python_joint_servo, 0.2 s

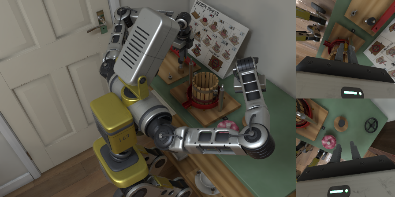R joints 129 53 -106 112 -80 85 11, 446 -219 282, 34 0 -94, 67 -70 25, 28. L joints 117 49 -104 105 -71 92 -18, 421 213 222, 0 1 -100, 95 30 0, 13. Torso joints 329. Base. Camera -283 -771 1198, 31 62 -72, 85 -52 -9
right.servo_j([2.251, 0.928, -1.858, 1.959, -1.400, 1.481, 0.200])
right.gripper.move(0.028)
left.servo_j([2.050, 0.855, -1.823, 1.837, -1.243, 1.610, -0.314])
left.gripper.move(0.013)
torso.move(0.329)
base.move(0.000, 0.000, 0.000)

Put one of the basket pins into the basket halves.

right.servo_j([2.251, 0.928, -1.858, 1.959, -1.400, 1.481, 0.199])
left.servo_j([2.018, 0.709, -1.781, 1.812, -1.227, 1.576, -0.273])
left.gripper.move(0.000)
